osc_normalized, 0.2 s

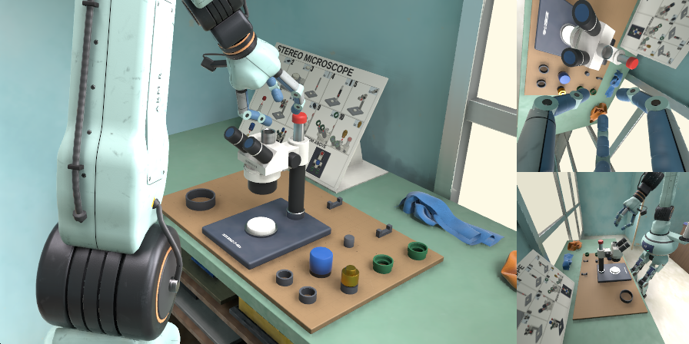R 496 118 327, 55 -16 -82, 73 -38 56, 46, tips 0 -31 147, 27 16 147, -27 16 146. Base. Camera -373 -405 701, 75 49 -44, 55 -84 1

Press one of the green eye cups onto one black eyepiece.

[0.162, -0.239, 0.015, 0.026, 0.089, 0.012, 0.33, 0.000, -0.006, 0.000, 0.000, 0.000, 0.000, 0.000, 0.000, 0.000, 0.000, 0.000, 0.000]
